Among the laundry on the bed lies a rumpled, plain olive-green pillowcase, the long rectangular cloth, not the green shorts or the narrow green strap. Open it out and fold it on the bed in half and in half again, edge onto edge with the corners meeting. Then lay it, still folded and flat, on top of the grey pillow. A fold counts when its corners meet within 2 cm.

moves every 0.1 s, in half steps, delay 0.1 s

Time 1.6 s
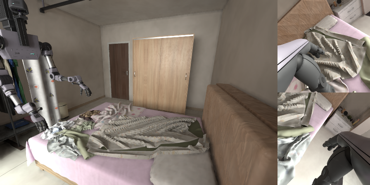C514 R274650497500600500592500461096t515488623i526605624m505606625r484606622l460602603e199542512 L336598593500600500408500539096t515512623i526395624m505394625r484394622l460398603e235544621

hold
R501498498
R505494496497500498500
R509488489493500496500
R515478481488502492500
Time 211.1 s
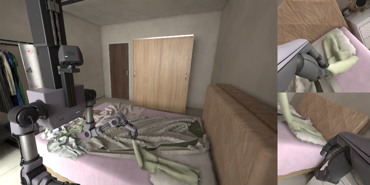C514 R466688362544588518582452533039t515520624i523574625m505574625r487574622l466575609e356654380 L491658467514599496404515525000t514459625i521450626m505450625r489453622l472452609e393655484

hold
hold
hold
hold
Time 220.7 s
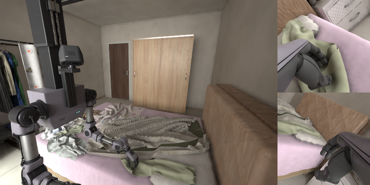C514 R467688362544588518581452533039t515520624i523574625m505574625r487574622l466575609e356654380 L487720457500600500414500551029t515475624i522431625m505431625r487431621l467431609e390655489

Lt500496500i500503500m500504500r500504500l501505500
Lt500496500i500503500m500504500r500504500l501505500
Lt500496500i500503500m500504500r500504500l501505500
Lt500495500i500504500m500504500r500504500l501505500
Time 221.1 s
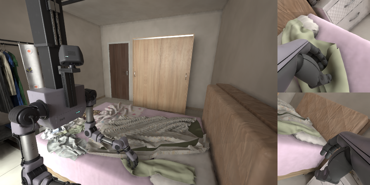C514 R467688362544588518581452533039t515520624i523574625m505574625r487574622l466575609e356654380 L487720457500600500414500551021t515472624i522435625m505436625r488436621l469437609e390655489

Lt500495500m500504500r500504500l501505500
Lt500495500i500504500m500504500r500504500l501505500
Lt500494499i500504500m500505500r500504500l501506500
L500500500t500494499i500504500m500505500r500504500l501506500
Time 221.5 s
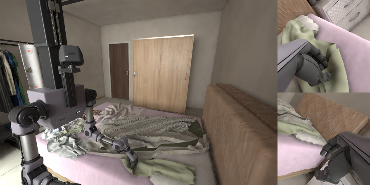C514 R467688362544588518581452533039t515520624i523574625m505574625r487574622l466575609e356654380 L487719457500600500414500551012t515467625i522439625m505442625r488442621l470445610e390655489

Lt500494500i500504500m500505500r500505500l501506500
L500498500i500504500m500506500r500505500
Lt500494500i500505500m500506500r500505500
L498490496498502499500t500493499i500505500m500507499r500505500
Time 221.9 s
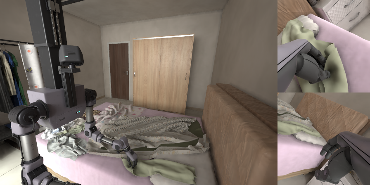C514 R467688362544588518581452533039t515520624i523574625m505574625r487574622l466575609e356654380 L487719457500600500414500551004t515463625i521443625m505446626r489447622l471451610e390655489

L493478496496508495500t500492499i500505500m500506499r500505500
L487468494496514492500t500492499i499506499
L483462496496516492500t500497499i499507499
L483458493494516494500t502482494i499509497m500507497
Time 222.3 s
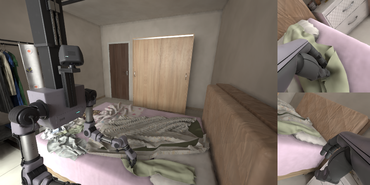C514 R467688362544588518581452533039t515520624i523574625m505574625r487574622l466575609e356654380 L485714456504600498418505557000t515461626i521447626m505450627r489453622l472451610e386655491

L486460493494516494500t503469487i499516493m500510494
L492466494494514494500t505460480i498520491m500512493
hold
L500496500t506461480
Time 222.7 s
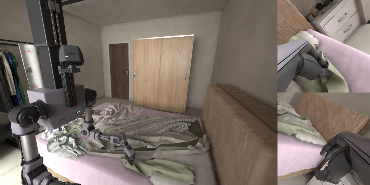C514 R467688362544588518581452533039t515520624i523574625m505574625r487574622l466575609e356654380 L483707455508600494424510565000t514460626i521451625m505450627r489453622l472451610e384655493

hold
hold
hold
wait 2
L485488490497510501500
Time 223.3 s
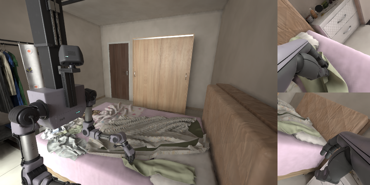C514 R467688362544588518581452533039t515520624i523574625m505574625r487574622l466575609e356654380 L483706455508599493425510565000t514459625i521451625m505450627r489453622l472451610e384655493

L469476477493522500500
L458474470490530501500
L453480469489530502500
L450494467489528502500
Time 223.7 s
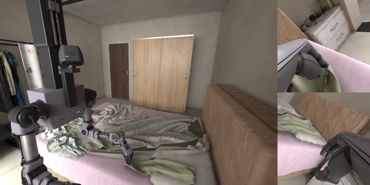C514 R467688362544588518581452533039t515520624i523574625m505574625r487574622l466575609e356654380 L476702450506599487436514576000t514459625i521451625m505450627r489453622l472451610e382655494

L451508465489526502500
L458518470491520503500
L466518475491516503500
L482512488
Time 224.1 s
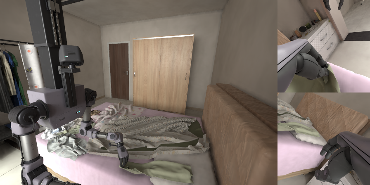C514 R467688362544588518581452533039t515520624i523574625m505574625r487574622l466575609e356654380 L466704442501598479450519585000t513459625i521451625m505450627r489453622l472451610e378654493

L495504497497504501500
L500500500
hold
hold
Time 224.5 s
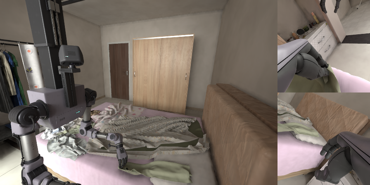C514 R467688362544588518581452533039t515520624i523574625m505574625r487574622l466575609e356654380 L465705442501598478452520585000t513458625i521451625m505450627r489453622l472451610e378654493

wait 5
L496510495
L491522492
L488528489
L486526488
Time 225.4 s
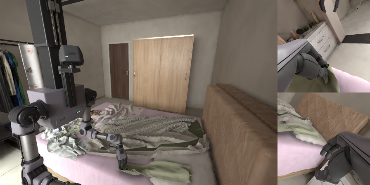C514 R467688362544588518581452533039t515520624i523574625m505574625r487574622l466575609e356654380 L464707441501598478452520585000t513458625i521451625m505450627r489453622l472451610e377654492

L487524491
L488522492t506464481i499518491r500499500
L492514494t504477489i500506497m500503496r499492501l499495501
Lt502503498i501488501m500483502r498480502l496479502
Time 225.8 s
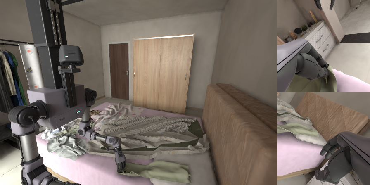C514 R467688362544588518581452533039t515520624i523574625m505574625r487574622l466575609e356654380 L462712439501598478452520585000t513458625i521451625m505450627r489453622l472451610e376654491

Lt502522500i502478501m500479500r497471502l494474500
Lt502528500i502476499m500477499r498480500l496479499
Lm500487498r499491498l498491498
Lt500508500r500497498l499497499
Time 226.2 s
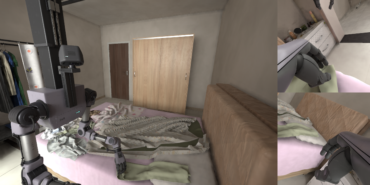C514 R467688362544588518581452533039t515520624i523574625m505574625r487574622l466575609e356654380 L461713438501597478452520585030t515475625i522430626m505429627r487426624l466426610e375654490

Li500498500
Ll500499500
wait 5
L500496500
L503478499
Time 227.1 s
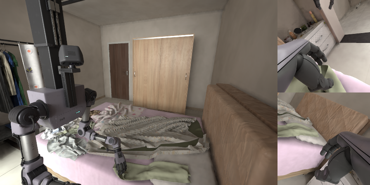C514 R467688362544588518581452533039t515520624i523574625m505574625r487574622l466575609e356654380 L461713438501597478452520585045t515483625i523423625m505423626r487423622l466423610e375654490

L506458502502500501500
L517448511506500499500
L528448523508502498500
L538454533512502496500
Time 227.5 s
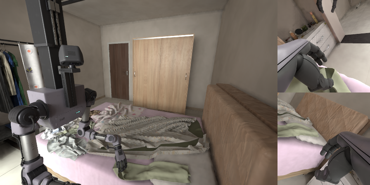C514 R467688361544588518581452533039t515520624i523574625m505574625r487574622l466575609e356654380 L463704440501598480452518586045t515483625i523423625m505423626r487423622l466423610e377654490

L544464534515502496500
L542472530514502497500
L535480523511502498500
L519488515
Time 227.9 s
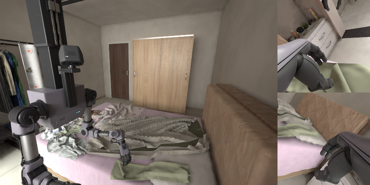C514 R467688362544588518581452533039t515520624i523574625m505574625r487574622l466575609e356654380 L471697446503599489454512588045t515483625i523423625m505423626r487423622l466423610e383655492

hold
hold
hold
hold
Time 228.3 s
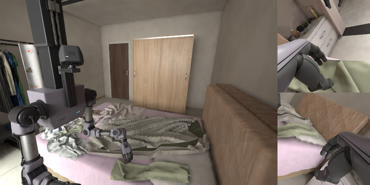C514 R467688362544588518581452533039t515520624i523574625m505574625r487574622l466575609e356654380 L474695449504600491454509588045t515483625i523423625m505423626r487423622l466423610e385655493

hold
hold
hold
L503522499503500499500t500499500i500502501m500502500r500501500l500501500
